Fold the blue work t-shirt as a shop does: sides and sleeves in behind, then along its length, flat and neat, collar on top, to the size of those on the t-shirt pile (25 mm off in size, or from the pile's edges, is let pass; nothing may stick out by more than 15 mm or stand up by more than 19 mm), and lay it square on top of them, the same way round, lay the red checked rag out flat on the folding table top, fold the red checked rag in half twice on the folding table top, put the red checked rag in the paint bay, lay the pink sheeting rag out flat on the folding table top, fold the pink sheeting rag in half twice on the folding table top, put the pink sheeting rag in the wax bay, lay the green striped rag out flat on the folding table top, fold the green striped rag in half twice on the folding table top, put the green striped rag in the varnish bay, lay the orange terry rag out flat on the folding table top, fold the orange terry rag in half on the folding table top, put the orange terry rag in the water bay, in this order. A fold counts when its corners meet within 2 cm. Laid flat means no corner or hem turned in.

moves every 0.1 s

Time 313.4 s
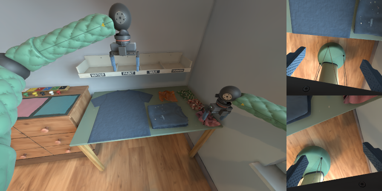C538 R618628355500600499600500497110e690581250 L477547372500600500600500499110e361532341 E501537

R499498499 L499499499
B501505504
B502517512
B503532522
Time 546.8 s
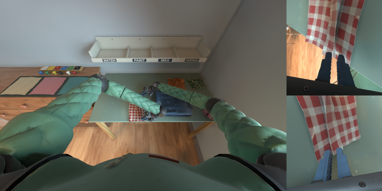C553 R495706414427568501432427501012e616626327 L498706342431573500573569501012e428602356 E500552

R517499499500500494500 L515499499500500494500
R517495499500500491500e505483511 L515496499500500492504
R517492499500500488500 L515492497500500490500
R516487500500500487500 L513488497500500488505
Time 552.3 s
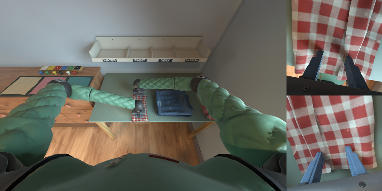C553 R489709407502600501400502501044e590602353 L491709350502600500600498500043e377599341 E500552

hold
hold
R501495499500500500497 L501497499500500500497
R500492499500500500490 L501494499500500500490
R500493499 L500493499
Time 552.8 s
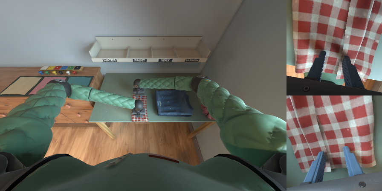C553 R489708407502600500400502501034e591602353 L491708350502600500600498500033e377599341 E500552

R499494499500500500474 L499494499500500500475
R498495499 L497496499
R496496499501500499500 L496497499
L497498499
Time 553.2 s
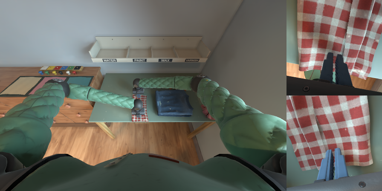C553 R488706407503600501400503501005e590601353 L490707350502600500600498500007e375598341 E500552

hold
hold
hold
hold
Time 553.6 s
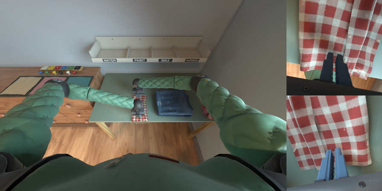C553 R488706407503600501400503501005e590601353 L489707350502600500600498500007e375598341 E500552

hold
R501499498 L502499499500500499500
R502499498
hold
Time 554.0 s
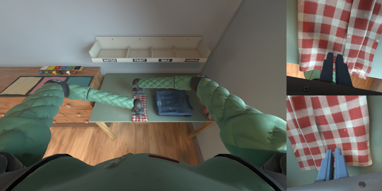C553 R488706407503600501400503501005e590601353 L490707350503600500600497500007e375598340 E500552

R501498499
hold
R501499499
R501502499 L500503499
R501506499 L499506499
R501506499 L499506498
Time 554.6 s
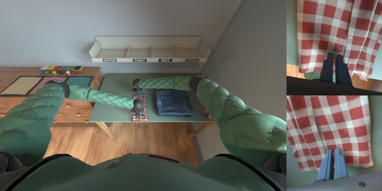C553 R488708407503600501400503501005e589602353 L489709350503600500600497500007e375599340 E500552

R501504500 L501503498
R501502500 L501501498
R501500499500500500505 L501501499500500500503
R502500498 L502501499
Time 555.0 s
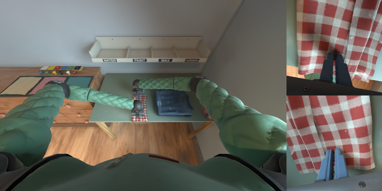C553 R488709407503600501400503501005e589603353 L489710350503600500600497500007e375600340 E500552

R503500499500500500509 L503501498500500500507
R504500499 L503501499
R504500499500500500513 L503501499500500501504
R504500499 L504501499
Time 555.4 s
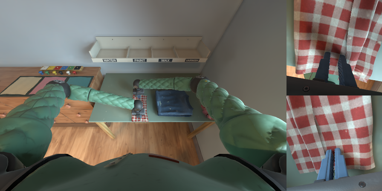C553 R489709407503600501400503501005e590603353 L490710350502600500600498500018e376600341 E500552

R504500499500500501517 L503501499500500500504
R503500499 L503500499500500500500
R503500499500500500504 L502500499500500500504e505499504
R504500499 L503500499
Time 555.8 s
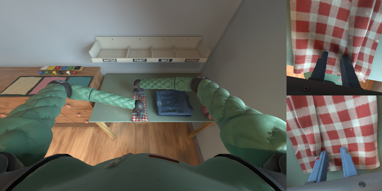C553 R490709407502600501400502501026e591603353 L491709350502600500600498500026e377600341 E500552

R504500499500500500504 L503500499500500500504
R504500499 L503500499
R503500499 L503500499
hold
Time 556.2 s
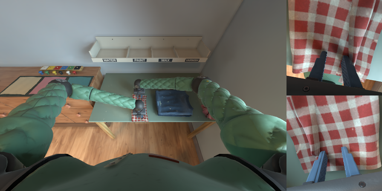C553 R491709407502600501400502501030e592603352 L492709350501600500600499500030e378599342 E500552

hold
hold
R503500499500500500505 L503500499500500500505
R505500499500500499510 L504500498500500499510
R505499498 L504500499
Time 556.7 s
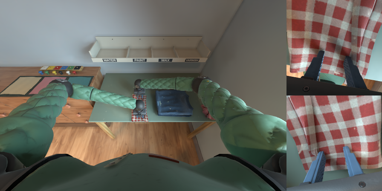C553 R492709407502600501400502501040e592602352 L493709350502600500600498500040e379600342 E500552

R504500498500500499505 L503501499500500499505
R504500498 L504501499
R504500499500500500506 L503501499500500500504
R505500499 L504501499
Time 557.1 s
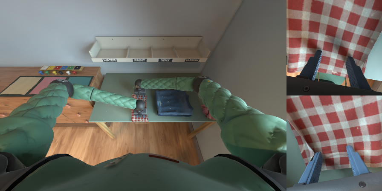C553 R493709407503600501400503501049e593602352 L494709350502600500600498500050e380600342 E500552

R505500499500500499507 L504500499500500499506
R504499499 L505500500
R503499499e494500501 L504500500
R503500499e494500501
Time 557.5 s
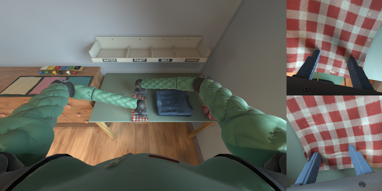C553 R494709407503600501400503501057e594602352 L495709350502600499600498500056e381600343 E500552

R502500499500500500497
R501499498500500500509
hold
R501499499500500499490
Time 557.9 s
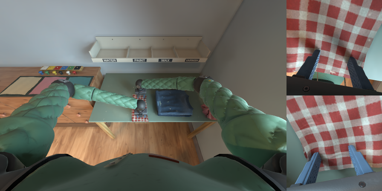C553 R495709407503600501400503501057e594601352 L495709350502600499600498500056e381601343 E500552

hold
hold
R501500499500500500503
hold
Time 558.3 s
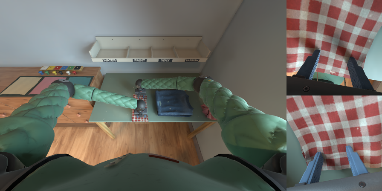C553 R495709407503600501400503501047e594601352 L496709350502600499600498500056e381601343 E500552

hold
hold
hold
R500496499 L500497499
R500492499500500501500 L500492499501500500500
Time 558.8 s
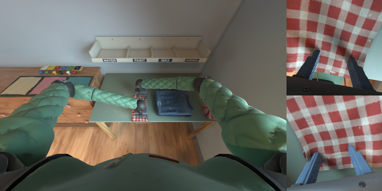C553 R495709407503600501400503501056e594601352 L495709350502600499600498500056e381600343 E500552

R499487500500500502500 L499487499501500502500
R500482499501501502500 L498484499501501503500
R503480497503505502500 L496484498503506502500
R505480496505510502500 L493485497506512502500e498485506
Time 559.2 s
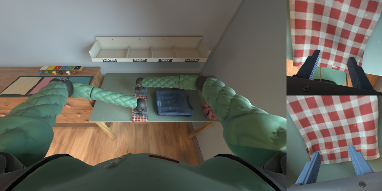C553 R495702407500600502400500504056e598599352 L494703350500600502600500496056e380597343 E500552

R505479492507512502500 L489486497507515503500e496482506
R507478489507512501500 L486486497507515503500e492483503
R508479487506512501500 L483487495508515502500e488484500
R509480485506512502503 L481488493508515502503
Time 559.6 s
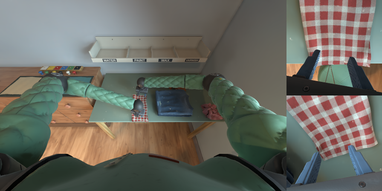C553 R497694403499599513403497523056e607596350 L488698349498599514596505473056e375589345 E500552

R510483483507511502500 L481490494507515502500
R511485482507511501500 L482491493507515503500
R510490481506512501496 L484494493507515503496
R509494481506512503500 L488497493507515503500e495490500
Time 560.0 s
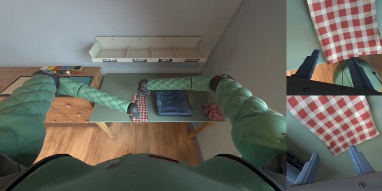C553 R501687396500597523408491539059e616596346 L480694346499597525587513453059e369584343 E500552

R509497480507512505500 L490499493508514504500e501492503
R508498478508513506500e516511486 L492499494508514506500e502496503
R509499474508513507500e517513484 L493501492508514506500e498506497
R509499472507512507500 L493502492508513506500e493512492
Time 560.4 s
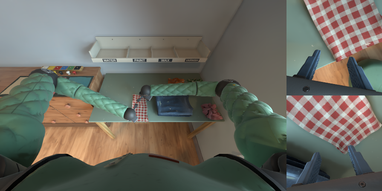C553 R505687386497594534419478554055e624600340 L476694344499593536574525437055e368583343 E500552

R509499471507512507500 L492503492508513506500e495510493
R508499470508512507500 L493502492508514506500e494510492
R508500467508513507500 L493503492508514506500e491514488
R507500467508513507500 L494504493508514505500e488516485
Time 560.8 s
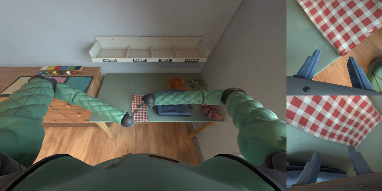C553 R508687373495589545433463565055e632608330 L472696341500588547557539428055e364589338 E500552

R506500468508513507500 L496504494508514505500e489516485
R506501470508512507500 L497505496508513506500e491516486
R504501471508512507500 L499505497508514506500e493516486
R502501472507512508500 L500505498508514507500e493515487
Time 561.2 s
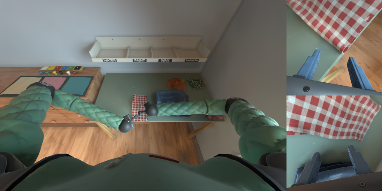C552 R510688360495582556451449571055e637617320 L471699339504582557537552423055e360597332 E500552

R499505474507510509500 L501505499508513507500e497514490
R497511476507509509500 L502506500508512508500e503512496
R496518477506509510500 L504507499509512508500e505513497
R495523477506509510500 L505507499509512508500e504516493
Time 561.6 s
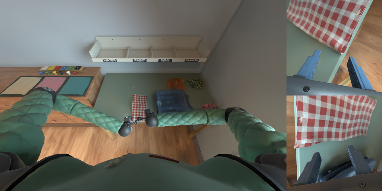C552 R509693350493576565470436571055e637628310 L472702340506575566515565425055e360603329 E500552

R493526478506508510500 L506509499508512508500e503517491
R490527478506508510500 L507509501508511508500e503517491
R491522482505506508500 L506507500507509507500e506512497
R494517487504504506500 L505506499505507505500e507506502
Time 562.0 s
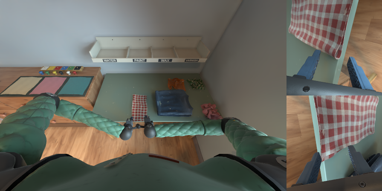C552 R505704342491569572488427568055e634639300 L474706340509568573495573432055e362610326 E500552

R498509493502503503500
L502500500501501501500
R500499499
hold
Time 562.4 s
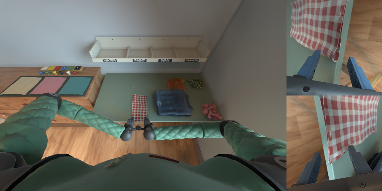C552 R505707340491567573492426567055e633641297 L475707340510567574491575434055e363611326 E500552

hold
hold
R500505500 L501505500
R499512501 L503511502
R499513502 L504512502
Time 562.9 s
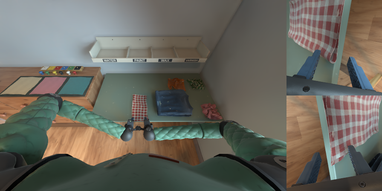C552 R504709341491567573492426567055e632642297 L476710341510567574491575434055e364612326 E500552

R499511501 L503510501
R500509500 L502508500
R500507499 L501506499e504501503
R501505499 L501504499
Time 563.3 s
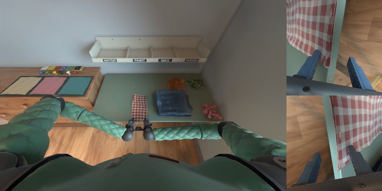C552 R504714341491567573492426567055e631643296 L477714341510567574491575434055e366614326 E500552

R501503498 L501503499
R501501496 L500502495
R500500494 L500500493
R500500492 L500499492
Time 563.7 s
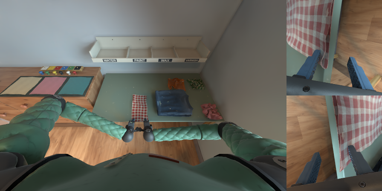C552 R504715340491567574492426567055e631644295 L477715340510566574491575434055e366615326 E500552

R500500491 L500500492
R500500491 L500500492
R500500491 L500500493
Re499499503 L500500495
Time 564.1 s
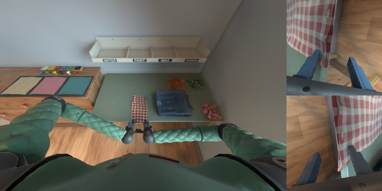C552 R504715337491567574492426567055e631645294 L477715337510566574491575434055e366616325 E500552

hold
hold
hold
R500498501500500500490 L500498500500500500490
